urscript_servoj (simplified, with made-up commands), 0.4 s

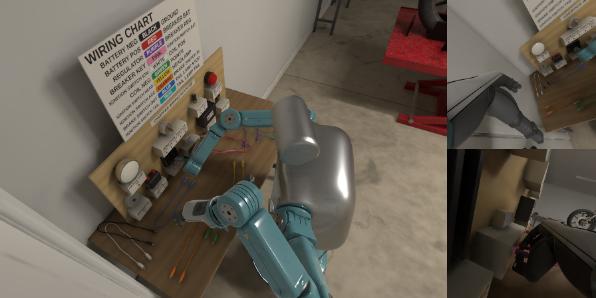R joints 101 -1 -129 63 -109 111 -6, 590 -209 855, 36 -48 -80, -26 -87 41, 1, tips 17 34 106, 19 56 109, 7 45 63. L joints 33 124 32 107 125 -92 32, 328 341 1283, 0 0 -100, -100 0 0, 96, tips 15 12 123, 21 -106 124, 4 -106 125. Torso joints 233. Base. Camera 171 576 1927, 20 -59 -78, -97 -25 -6
right: servoj([1.7573, -0.0261, -2.2508, 1.1026, -1.9020, 1.9450, -0.1009])
right: rq_move(252)
right: set_thumb([0.017, 0.034, 0.106])
right: set_index([0.019, 0.056, 0.109])
right: set_middle([0.007, 0.045, 0.063])
left: servoj([0.5817, 2.1569, 0.5584, 1.8744, 2.1822, -1.6122, 0.5580])
left: rq_move(0)
left: set_thumb([0.015, 0.012, 0.123])
left: set_index([0.021, -0.106, 0.124])
left: set_middle([0.004, -0.106, 0.125])
set_torso([0.233])
set_base([0.000, 0.000, 0.0000])

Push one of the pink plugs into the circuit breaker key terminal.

right: servoj([1.7491, -0.0072, -2.2161, 1.1356, -1.9287, 1.9757, -0.0819])
right: rq_move(255)
right: set_thumb([0.020, 0.045, 0.102])
right: set_index([0.021, 0.045, 0.101])
left: servoj([0.5842, 2.1545, 0.5575, 1.8769, 2.1814, -1.6133, 0.5591])
set_base([0.000, 0.000, 0.0003])
